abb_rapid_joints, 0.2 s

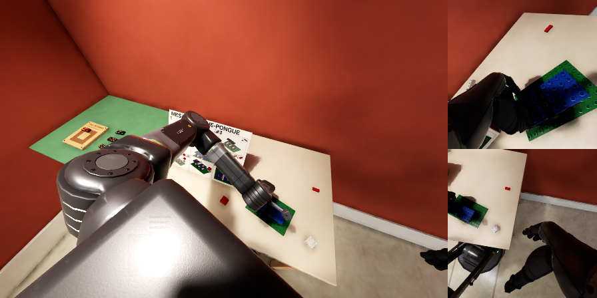R joints 67 79 -65 111 -80 84 -144, 333 -330 308, -57 29 -77, 81 8 -57, 96, tips 15 -12 123, 21 106 124, 4 106 125, -13 107 122, -28 104 102. L joints 59 30 -108 116 16 -80 106, 336 62 67, -7 -2 -100, -100 -2 7, 9, tips 18 -30 106, 18 -64 108, 6 -44 74, -10 -40 66, -22 -39 60. Torso joints 397. Base. Head 40 52. Camera 49 46 722, 47 40 -79, 64 -77 0
T_ROB_R: MoveAbsJ [67.0,79.5,-64.8,110.5,-79.9,83.9,-143.6], vmax, fine, tool0;
T_ROB_R: g_MoveTo 96.0;
T_ROB_R: Set_thumb [14.9,-12.0,123.1];
T_ROB_R: Set_index [21.1,105.7,124.2];
T_ROB_R: Set_middle [4.0,106.3,125.3];
T_ROB_R: Set_ring [-12.5,106.7,121.6];
T_ROB_R: Set_little [-28.1,104.4,102.2];
T_ROB_L: MoveAbsJ [59.3,29.6,-108.4,115.6,16.2,-80.1,105.7], vmax, fine, tool0;
T_ROB_L: g_MoveTo 8.8;
T_ROB_L: Set_thumb [17.5,-29.9,106.2];
T_ROB_L: Set_index [18.0,-63.9,107.6];
T_ROB_L: Set_middle [6.4,-43.6,74.0];
T_ROB_L: Set_ring [-9.9,-40.2,66.3];
T_ROB_L: Set_little [-21.6,-39.0,59.8];
Set_torso [396.6];
Set_base [0.0,0.0,0.0];
Set_head [39.9,52.0];

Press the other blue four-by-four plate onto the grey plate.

T_ROB_L: MoveAbsJ [58.7,28.9,-108.8,116.1,14.4,-81.8,106.5], vmax, fine, tool0;
T_ROB_L: g_MoveTo 8.2;
T_ROB_L: Set_thumb [17.7,-29.6,105.9];
T_ROB_L: Set_index [18.4,-60.2,106.6];
T_ROB_L: Set_middle [6.4,-43.6,74.2];
T_ROB_L: Set_ring [-9.8,-40.1,66.4];
T_ROB_L: Set_little [-21.1,-39.0,59.3];
Set_base [0.1,0.2,0.0];
